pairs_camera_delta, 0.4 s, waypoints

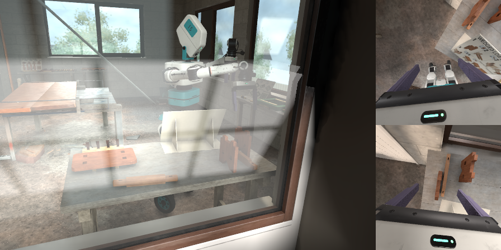R 352 -100 1560, 6 100 6, -94 8 -33, 128. L 304 -326 1851, -2 95 30, -50 25 -83, 128. Base. Camera 668, 2 -95 -30

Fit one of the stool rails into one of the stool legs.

R: position x=-1 y=+38 z=+11 rotation rx=+0.1 ry=+0.0 rz=-0.1 grip=-40 | L: position x=+0 y=+0 z=+0 | base forward=+0 left=+0 turn_left=+0.0
